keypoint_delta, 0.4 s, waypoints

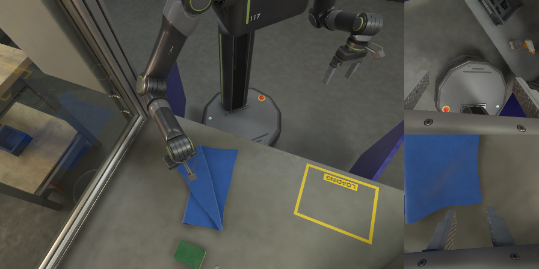R -166 888 348, -17 97 16, -83 -6 -55, 40. L 458 813 649, -17 95 -27, -89 -27 -38, 110. Camera 1666, -8 88 46, 100 9 0

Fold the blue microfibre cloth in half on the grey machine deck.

R472554513519501496523508490 L500500500
